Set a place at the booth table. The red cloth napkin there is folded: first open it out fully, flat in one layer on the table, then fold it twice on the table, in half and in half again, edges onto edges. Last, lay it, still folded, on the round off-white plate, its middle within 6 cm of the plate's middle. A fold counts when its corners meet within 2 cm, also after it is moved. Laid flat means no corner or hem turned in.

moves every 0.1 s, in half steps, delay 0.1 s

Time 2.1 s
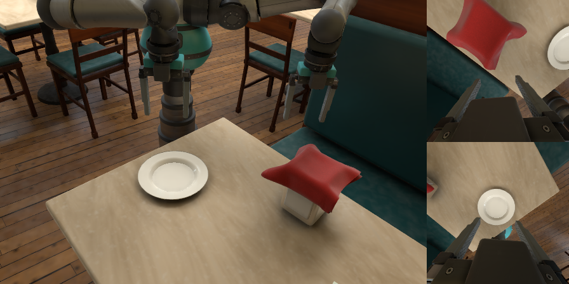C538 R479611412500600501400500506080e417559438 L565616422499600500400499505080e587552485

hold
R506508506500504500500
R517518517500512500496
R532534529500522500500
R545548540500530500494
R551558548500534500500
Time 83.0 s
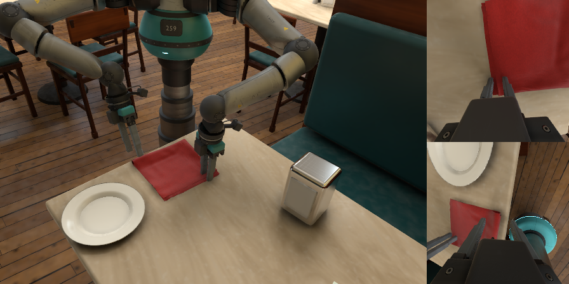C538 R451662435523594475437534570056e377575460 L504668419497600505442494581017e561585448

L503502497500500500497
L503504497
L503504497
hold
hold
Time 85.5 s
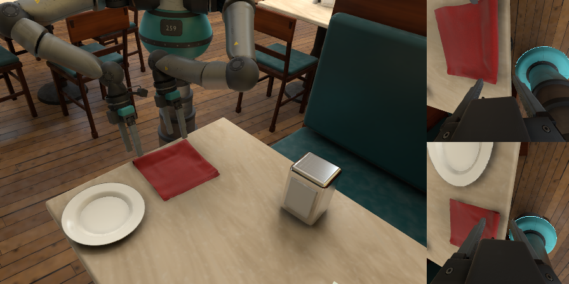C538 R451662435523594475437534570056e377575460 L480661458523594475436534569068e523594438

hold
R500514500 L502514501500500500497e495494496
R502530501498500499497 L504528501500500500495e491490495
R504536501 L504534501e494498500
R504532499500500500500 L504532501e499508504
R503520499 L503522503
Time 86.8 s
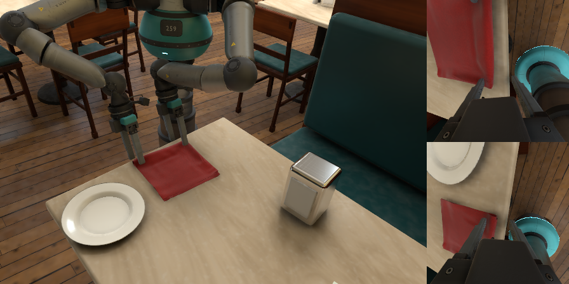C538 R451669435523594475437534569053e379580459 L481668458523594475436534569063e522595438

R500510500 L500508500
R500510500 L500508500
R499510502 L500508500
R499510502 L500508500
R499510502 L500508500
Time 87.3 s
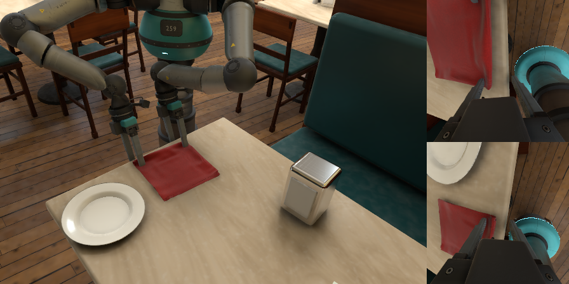C538 R451671435523594474437535569053e379581459 L481670458523594475437534569064e522595438

L500508500
R497508501502500501493 L497508501502500501491
R496506505 L494504504
R493506508503500503489 L490504509503500503485
R490506509 L491502512
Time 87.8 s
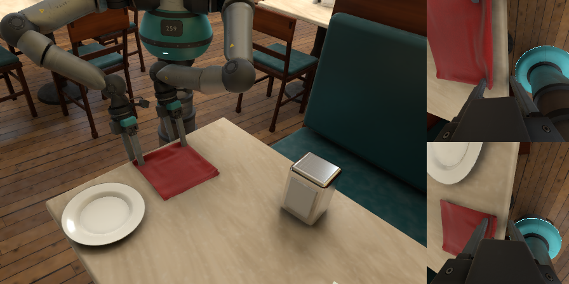C538 R451670435524593473437536569040e378581460 L480670458524593474437536569047e521596439

R490508511504500501493 L491504514504500501489
R490506509 L492502510
R490508511503502503493 L490504511503500503489
R490506509 L492502510
R490508511504500501492 L492504510503500503492
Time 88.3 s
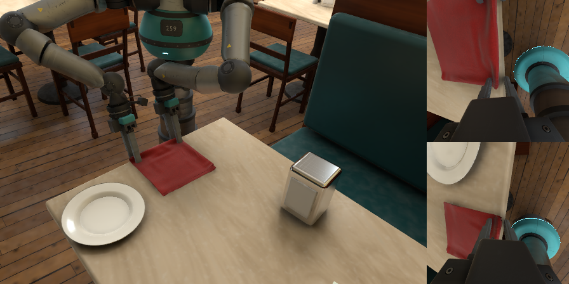C538 R450670436524593473437536569027e377581462 L478669461523594474437535569027e519597439

R490506511504500501500 L493504508
R490508511505500504490 L492504510502500501492
R490506509503500503490 L493502508
R490508511504502501494 L493504508504500501494
R490508511504502501496 L493502508
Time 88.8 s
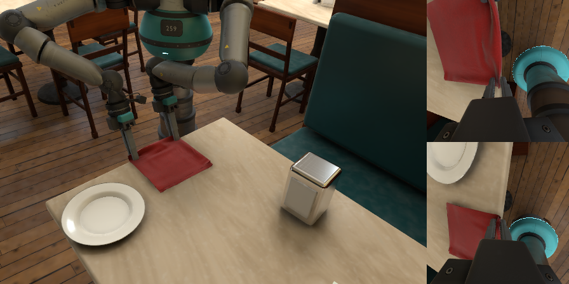C538 R449669438524593473437536569007e375580463 L477668462524594474437535569007e517597439

R490508511 L493506508
R490506511 L493504508
R490506509 L493504508
R493508508 L494504506
R496506505 L497502503500500500495
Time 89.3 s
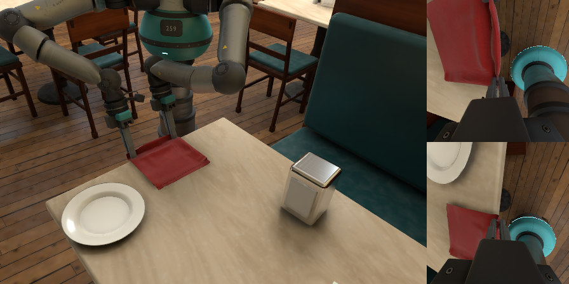C538 R447669440523594474437535569007e374580465 L475668464523594475437534569005e515598440

hold
hold
hold
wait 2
R503490497502500501500 L503488497501500503500
R506474494504502501500 L507474492501502504500
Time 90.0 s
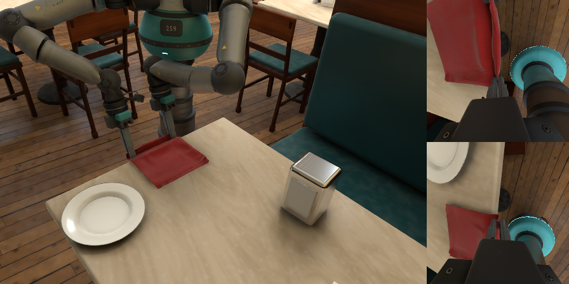C538 R447669440523594475437534570007e374579464 L475667464523594475436533570003e516598440

R510456489508502501500 L510460489500502506500
R513444488511502500500 L511450487501504509500
R514438486510502502500 L512442483501504509500e528438476
R516434485508502501500 L513438481501504509500e528426474
R516432478507502498500 L515436476500502506500e534436482
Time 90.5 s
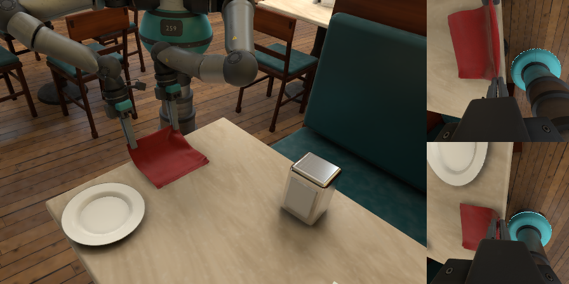C538 R450654436522596482438528573007e376570460 L478653460514596475436528572003e523585435

R518432468505502498500 L516436467501502504500e542442490
R519430454501502498500 L519432454498500499500e543440492
R520426444497500497500 L520428444497500497500
R522424440495500496500 L520426437495500496500
R522424438495500496500e520458486 L521426435493498495500
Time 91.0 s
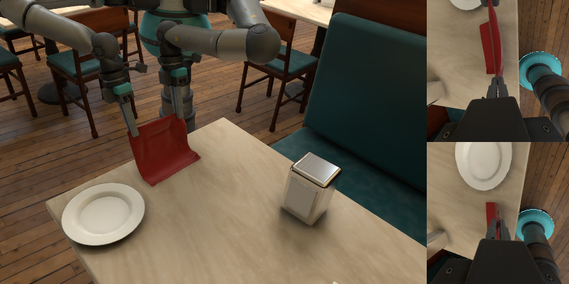C538 R455634424524595481440530574007e379559457 L483634447514595474437529572003e535569433

R520428433495500496500 L520428433493498495500
R518432428495500496500 L517432430494498494500
R510446421494500494500 L510446419492498493500
R501460409490498492500 L501462409490498492500
R492478404489498490500 L490478403490498492500
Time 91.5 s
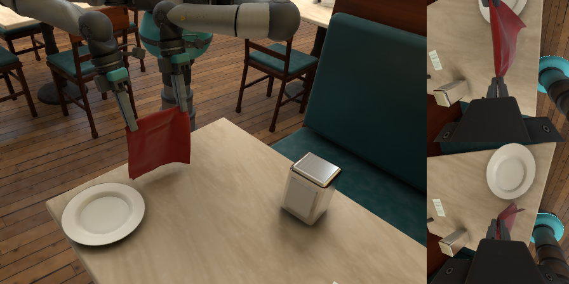C538 R458618403529593476441537572007e384553453 L486618427520593468437537568003e541557435

R487490400489500490500 L485490401488498491500
R483496400488500491500 L483498400490498492500
R484498403488500491500e524514481 L484500403493500495500e467492492
R485500412492498493500 L485502412500500500500
R484500420491498495500 L486502421504500508500
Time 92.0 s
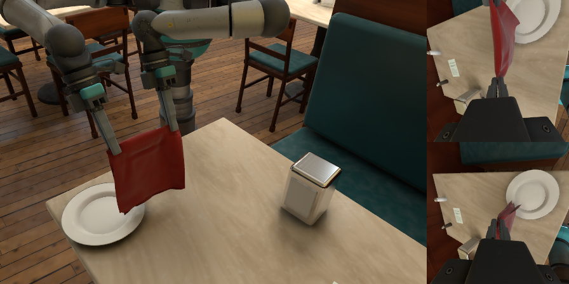C538 R454617377537587469444548567006e389557448 L482617401525590464438543565003e534556433

R485504429493498495500 L485506429512500515500
R486504433495498496500 L486506433519502519500
R487504436494498498500 L484506437523502523500
R486504440496498499500 L486506440527502527500
R485504441496498499500 L487506442527502527500
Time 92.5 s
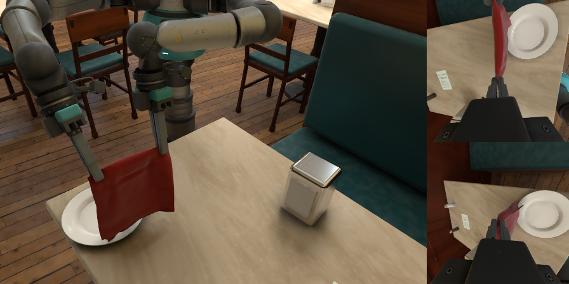C538 R450618359540585466444553564006e400563442 L477618384508598482433518572003e529560432

R485508448498498499500 L487506447523502523500
R479520475504498506500 L480516474515502516500
R471530504510500512500 L473528505
R468534523512500513500 L470536523
R469538527510500512500 L473538528495498496500
